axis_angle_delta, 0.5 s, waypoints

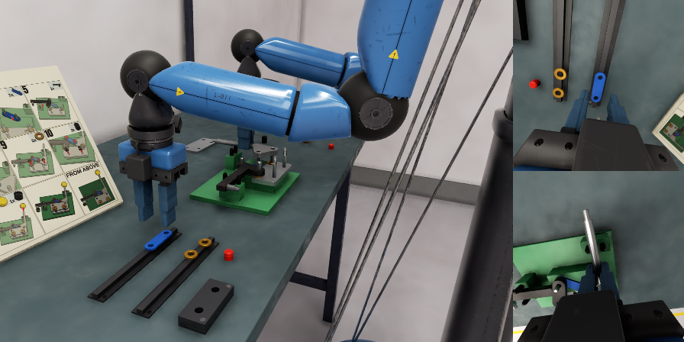R 443 -39 79, 0 0 -100, 6 -100 0, 11. L 426 326 61, 0 0 -100, 100 5 0, 33. Base. Camera 36 795 379, 38 -85 -37, -91 -42 3

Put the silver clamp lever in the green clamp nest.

right position: 0.0 0.0 -0.7; rotation: 0.53 0.25 -0.81 0.2; gripper: 0.0
left position: 0.0 0.0 0.0
base: 0.0 0.0 0.0
